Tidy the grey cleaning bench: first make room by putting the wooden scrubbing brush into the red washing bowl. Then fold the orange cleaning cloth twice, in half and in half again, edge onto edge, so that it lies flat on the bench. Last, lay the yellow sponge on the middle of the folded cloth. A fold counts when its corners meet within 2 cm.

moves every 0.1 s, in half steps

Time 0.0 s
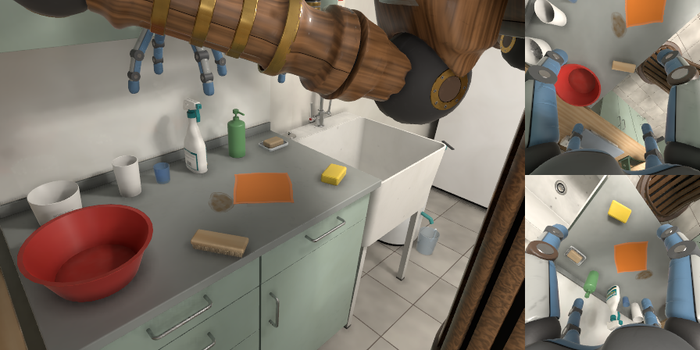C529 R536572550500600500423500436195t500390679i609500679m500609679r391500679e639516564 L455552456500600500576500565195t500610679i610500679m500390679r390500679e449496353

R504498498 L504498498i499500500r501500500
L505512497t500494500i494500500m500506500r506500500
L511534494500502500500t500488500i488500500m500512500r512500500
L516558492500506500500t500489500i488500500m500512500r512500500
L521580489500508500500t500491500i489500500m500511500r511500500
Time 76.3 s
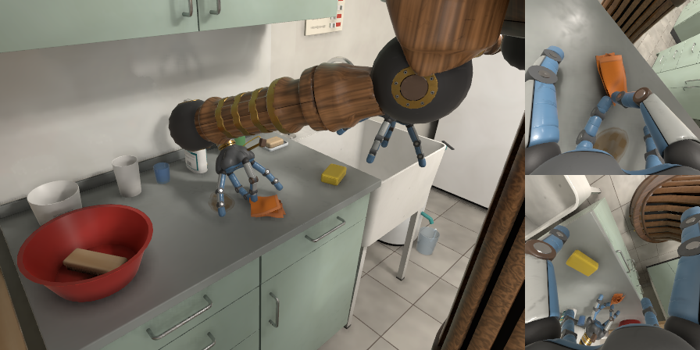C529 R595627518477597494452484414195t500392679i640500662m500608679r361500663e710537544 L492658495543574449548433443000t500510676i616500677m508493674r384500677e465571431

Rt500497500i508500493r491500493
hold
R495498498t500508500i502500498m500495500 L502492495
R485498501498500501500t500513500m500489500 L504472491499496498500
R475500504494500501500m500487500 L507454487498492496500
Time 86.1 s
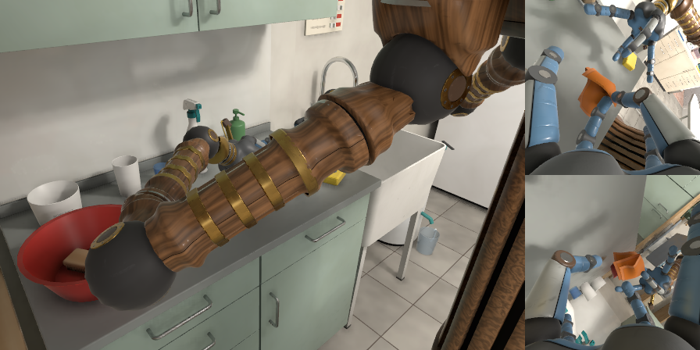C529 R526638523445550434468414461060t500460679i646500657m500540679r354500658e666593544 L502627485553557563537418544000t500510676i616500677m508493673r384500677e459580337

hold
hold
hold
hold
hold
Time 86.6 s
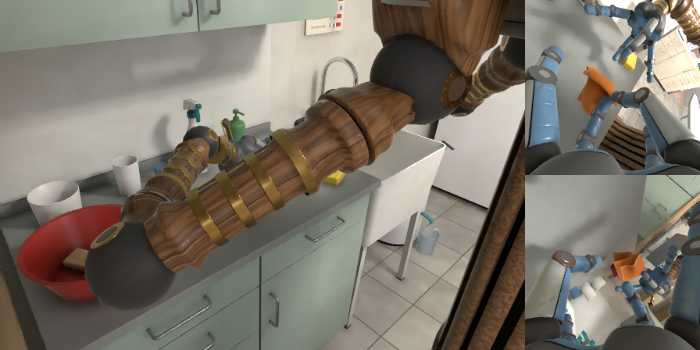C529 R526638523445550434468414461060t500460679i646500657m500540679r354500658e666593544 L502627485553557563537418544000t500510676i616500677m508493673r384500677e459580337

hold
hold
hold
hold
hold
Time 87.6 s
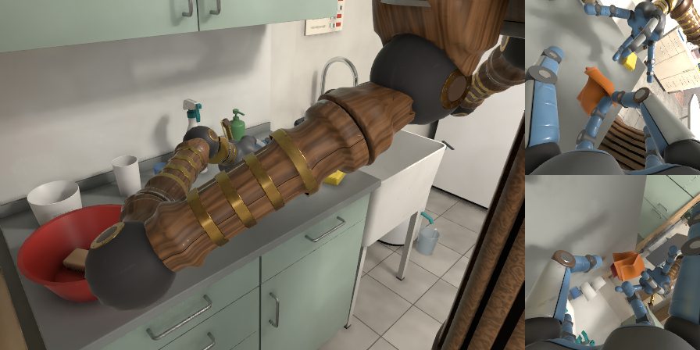C529 R526638523445550434468414461060t500460679i646500657m500540679r354500658e666593544 L502627485553557563537418544000t500510676i616500677m508493673r384500677e459580337

hold
hold
hold
hold
hold
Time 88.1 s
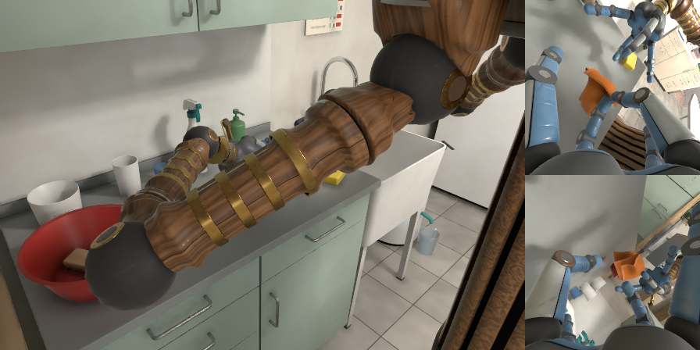C529 R526638523445550434468414461060t500460679i646500657m500540679r354500658e666593544 L502627485553557563537418544000t500510676i616500677m507493673r384500677e459580337

hold
hold
hold
hold
hold
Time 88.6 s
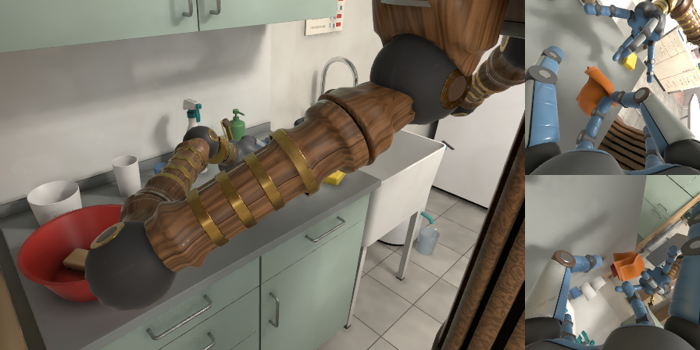C529 R526638523445550434468414461060t500460679i646500657m500540679r354500658e666593544 L502627485553557563537418544000t500510676i616500677m507493673r384500677e459580337

hold
hold
hold
hold
hold
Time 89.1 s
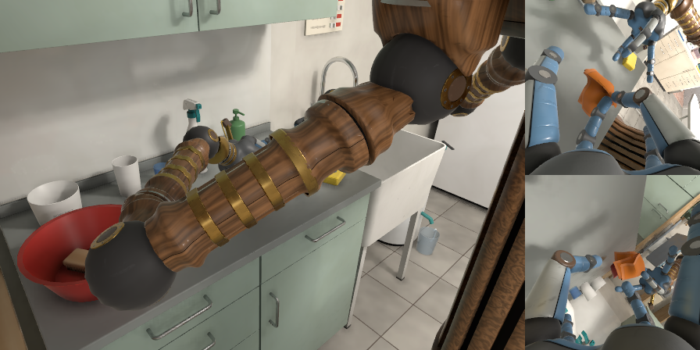C529 R526638523445550434468414461060t500460679i646500657m500540679r354500658e666593544 L502627485553557563537418544000t500510676i616500677m507493673r384500677e459580337

hold
hold
hold
hold
hold
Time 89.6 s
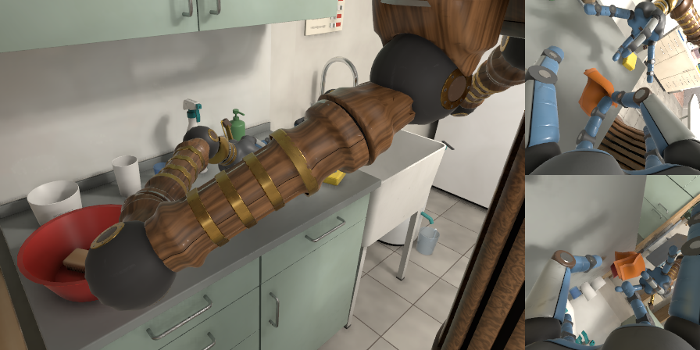C529 R526638523445550434468414461060t500460679i646500657m500540679r354500658e666593544 L502627485553557563537418544000t500510676i616500677m507493673r384500677e459580337

hold
hold
hold
hold
hold
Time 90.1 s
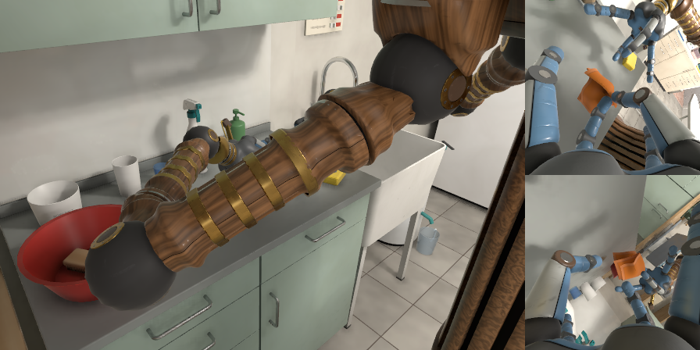C529 R526638523445550434468414461060t500460679i646500657m500540679r354500658e666593544 L502627485553557563537418544000t500510676i616500677m508493673r384500677e459580337

hold
hold
hold
hold
hold
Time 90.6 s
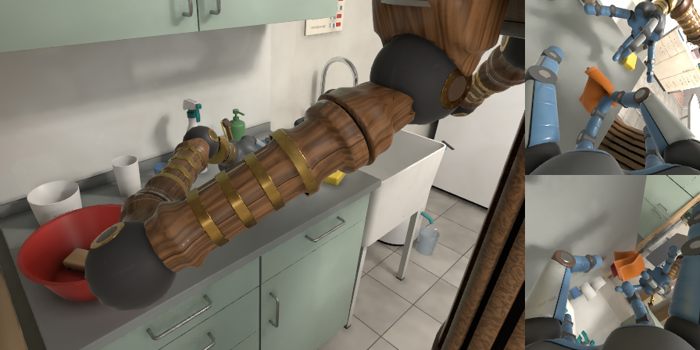C529 R526638523445550434468414461060t500460679i646500657m500540679r354500658e666593544 L502627485553557563537418544000t500510676i616500677m508493673r384500677e459580337

hold
hold
hold
hold
hold
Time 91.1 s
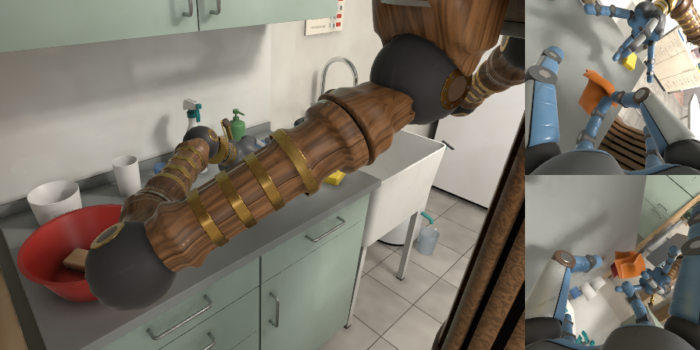C529 R526638523445550434468414461060t500460679i646500657m500540679r354500658e666593544 L502627485553557563537418544000t500510676i616500677m508493673r384500677e459580337

hold
hold
hold
hold
hold
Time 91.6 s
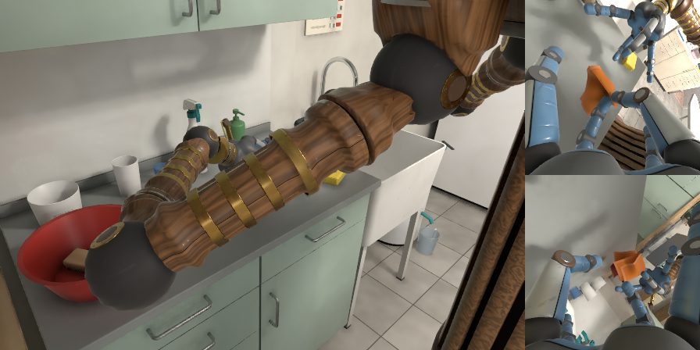C529 R526638523445550434468414461060t500460679i646500657m500540679r354500658e666593544 L502627485553557563537418544000t500510676i616500677m507493673r384500677e459580337

hold
hold
hold
hold
hold
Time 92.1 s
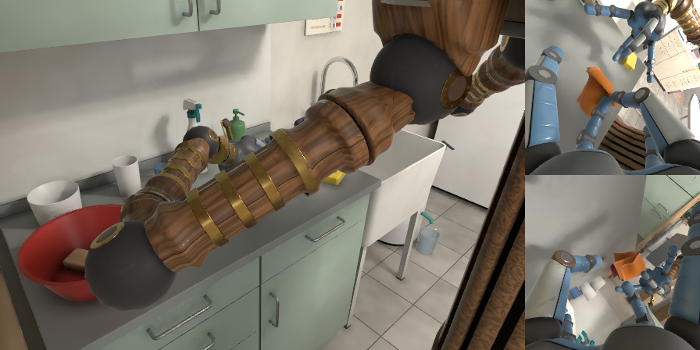C529 R526638523445550434468414461060t500460679i646500657m500540679r354500658e666593544 L502627485553557563537418544000t500510676i616500677m507493673r384500677e459580337

hold
hold
hold
hold
hold
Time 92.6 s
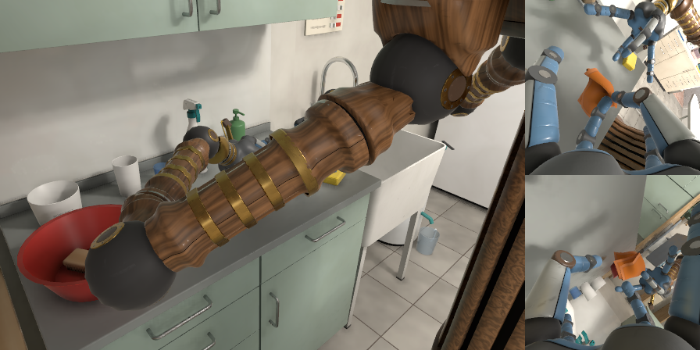C529 R526638523445550434468414461060t500460679i646500657m500540679r354500658e666593544 L502627485553557563537418544000t500510676i616500677m507493673r384500677e459580337

hold
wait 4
Ri499500501
Rt500506501i489500509m500499502r509500508
Rt500530499i454502528m500503507r546502528
Rt500553490i420504533m499494508r580503533
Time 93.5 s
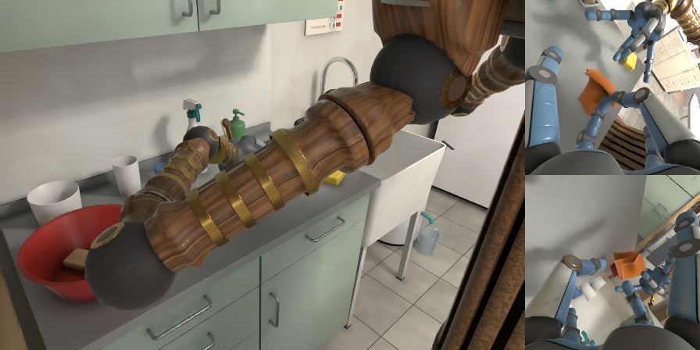C529 R526638523445550434468414461044t500478680i622501675m500542684r378501675e666593544 L502627485553557563537418544000t500510676i616500677m507493673r384500677e459580337

Rt500558480i410505523m499491507r590503524
Rt500540481i426503507r573502508
Rr543501499
Rt500506495m500497500
Rt500499501i490500496m500495497r511500495
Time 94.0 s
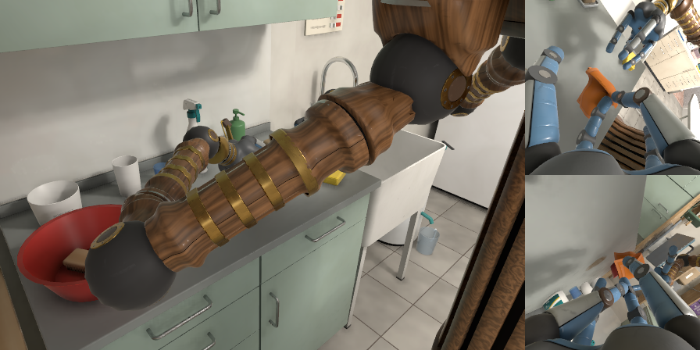C529 R526638523445550434468414461000t500526662i535505690m499534690r466503690e666593544 L502627485553557563537418544000t500510676i616500677m507493673r384500677e459580337

Rt500494505i490498485m500489485r509498484
Rt500482512i496496461m501495462r506497462
Rt500478514i502496451m501504450r495497453
Rt500479514i511497459m501499456r489498464
Rt500489508i510499483m500499471
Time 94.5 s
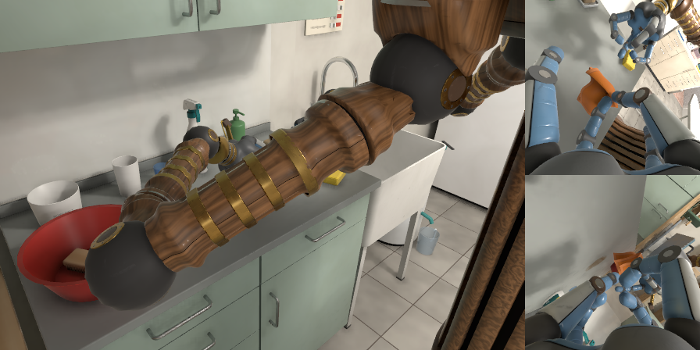C529 R526638523445550434468414461005t500506676i529500635m500530638r470500639e666593544 L502627485553557563537418544000t500510676i616500677m507493673r384500677e459580337

Rt500493504m500504492r493500495
Ri504500498m500504496r497500496
Ri502500497m500502498r498500495
R505498497500502500500 L502498499500506504500
R510498497500504500500 L499498498500522509500e480484531
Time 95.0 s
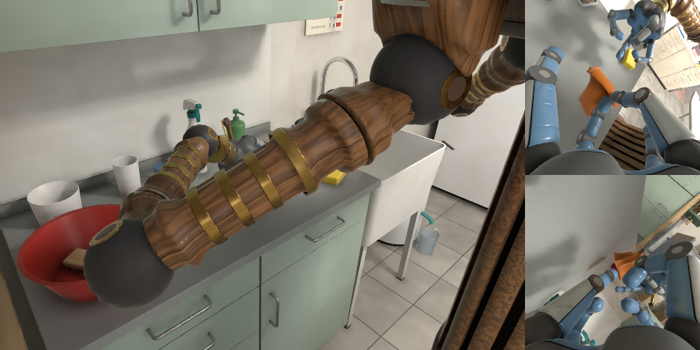C529 R526638523444550434468414461014t500500679i534500632m500534632r466500632e666593544 L502627485554559560541419542000t500511676i616500677m507493673r384500677e459580338

R515498494500506500500 L497500499500532513500
R520500494501508497500e525496496 L496500502500534513500
R523500492501510497500e531494495 L498498501500534513500
R527498490502510499500e536498490 L498498501499534514500
R529496487502512499500e540502486 L498498501499534514500
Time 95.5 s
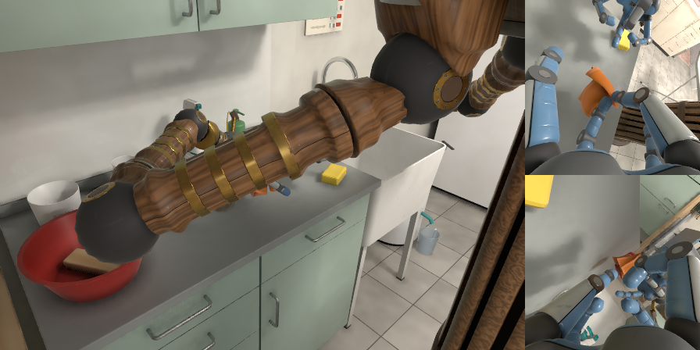C529 R532638521439552440463415464015t500500679i534500632m500534632r465500632e675593542 L501627485563566541562426525000t500511677i616500677m507493673r384500677e452574351

R530496489500512500500e542500485 L498498501500534513500
R530498489500512500500e540498486 L498498501499534516500
R528498490501512497500e537498485 L498498501499534516500
R528496490501512497500e537496485 L500498500500534513500
R529496487501512497500 L497500499499534514500
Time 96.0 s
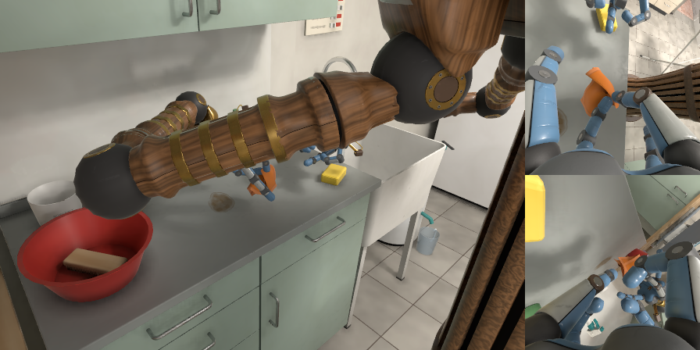C529 R539637519433553448457415468015t500500679i534500632m500534632r465500632e688592537 L500627485563575520576435501000t500511677i616500677m506493673r384500677e447567365

R529498487502512499500 L499500498499534514500
R527498488502512499500 L500498500499534514500
R527496488501512497500 L498498501501534515500
R529496487501512497500 L498498501501534515500e492466558
R529498487502514499500 L500498500499532514500
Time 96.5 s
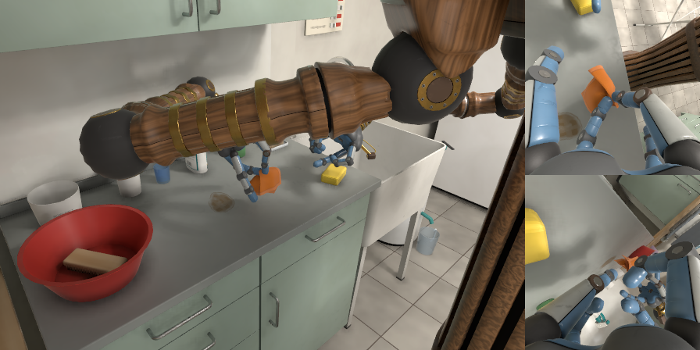C529 R547637516428555458452417473015t500500679i534500632m500534632r465500632e700590531 L499628484555583500581446475000t500511677i616500677m506493673r384500677e444559380

R528498490502514499500 L500498500499532514500
R527498488501512497500 L499498498499534516500
R527498486501512497500e528488485 L499498498499534516500
R527500486501512497500e529490482 L499500498500534513500
R526502484502512499500e527494479 L500500500500534513500
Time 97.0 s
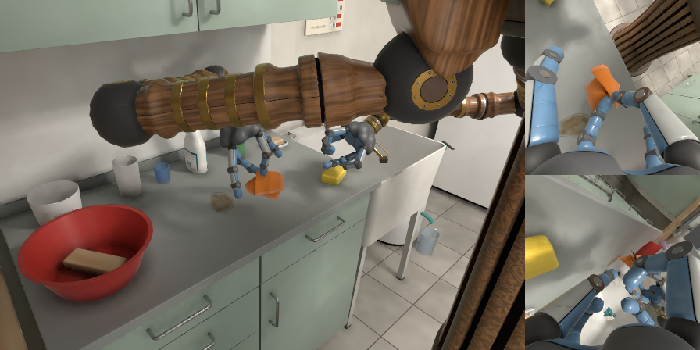C529 R554637513424557468447418478015t500500679i534500632m500534632r465500632e710588525 L498628484541590484574457449000t500511677i616500677m506493673r384500677e444551394

R522502482502512499500e525502475 L499500498499534516500
R521504480501512497500 L501500497499534514500
R522508477501512497500 L505502493501530515500
R521508475501512497500 L510510485504526516500
R519510472501514497500e519514463 L518518475507518514500e500488504
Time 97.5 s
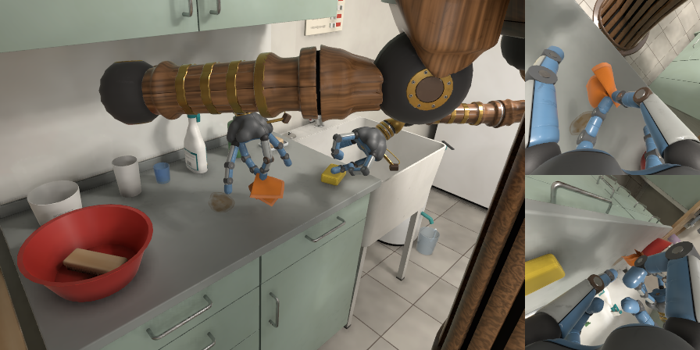C529 R560640508422559478444419484015t500500679i534500632m500534632r465500632e718590515 L499630482521595476562468428000t500511677i616500677m506493673r384500677e446545403

R516512471501514497500e517504473 L525522466510506511500e495496487
R516512471501512497500e515500481 L528522463508500507500
R516512471501512497500e515502481 L530522462
R515512472501512497500e513506477 L529518464
R516512474501512497500e511508474 L529516464499500498500
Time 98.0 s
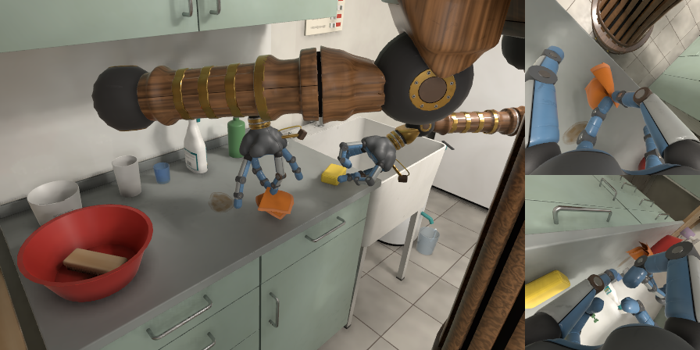C529 R564643501421560488440420491015t500500679i534500632m500534632r465500632e723591506 L507636473517597480562474426000t500511677i616500677m506493673r384500677e444546398

R516512474499512498500e510510472 L529516464492500493500
R514510475499510498500e509512470 L529514464484500486500
R510510481501508497500e507512474 L525514466478500480500
R509508484501506497500e504508482 L521514471474500477500
R509506486499506498500e503504489 L519514476473500478500
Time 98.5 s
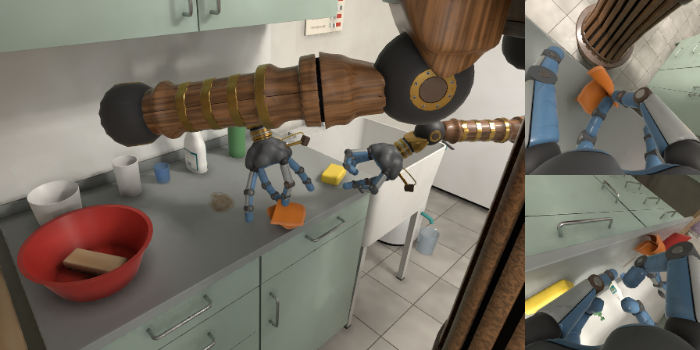C529 R568646496421561495439421497015t500500679i534500632m500534632r465500632e727594498 L514640463531588463556452433000t500511677i616500677m506494673r384500677e446553398

R506502490500504500500e501500497 L518510479473500478500
R503502492e499498503 L512506485479500482500
R502500495e497500504 L505502493
Re497500504
Lt500481487
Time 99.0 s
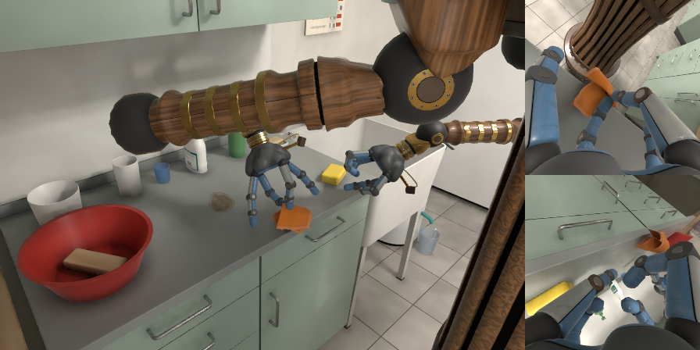C529 R568647495421561496439421497015t500500679i534500632m500534632r465500632e727594497 L517641461540579453551439440000t500512677i616500677m506494673r384500677e448559402

L501498497
hold
hold
R499502498 L498502496
hold
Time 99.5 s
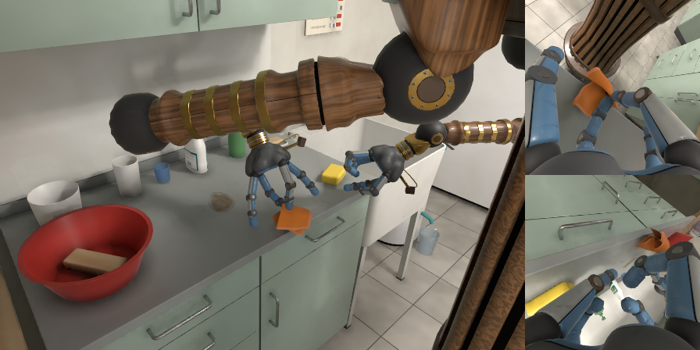C529 R568647495421561496439421497015t500500679i534500632m500534632r465500632e727594497 L516642461540579453551439440000t500512677i616500677m506494673r384500677e448559401

hold
hold
hold
hold
L505512493496500497500
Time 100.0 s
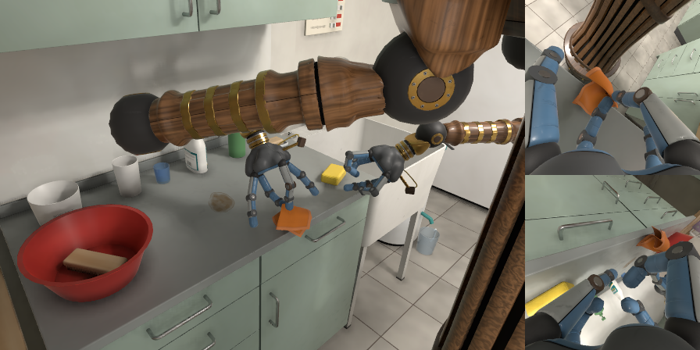C529 R568647495421561496439421497015t500500679i534500632m500534632r465500632e727594497 L517642461540579453551438440000t500512677i616500677m506494673r384500677e448559401

L510526488493500495500
L510532488494500497500
L506534490499500498500
L505536493504500503500
L502534495508500507500
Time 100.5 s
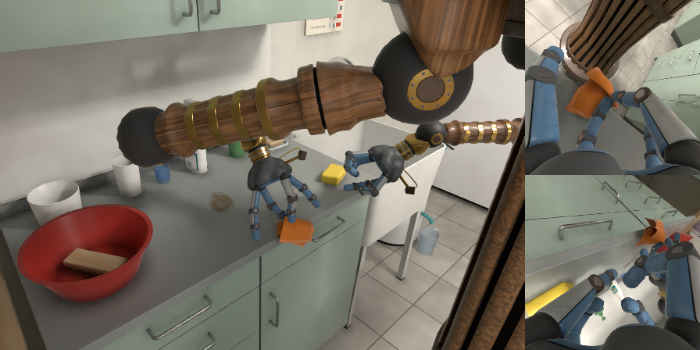C529 R568647495421561496439421497015t500500679i534500632m500534632r465500632e727594497 L518652458541577451550437441000t500512677i616500677m506494673r384500677e450565402

L497530504512500510500e498498496
L490526512515500512500
L483516518516500514500
L476506524515500512500
L476500526515500512500
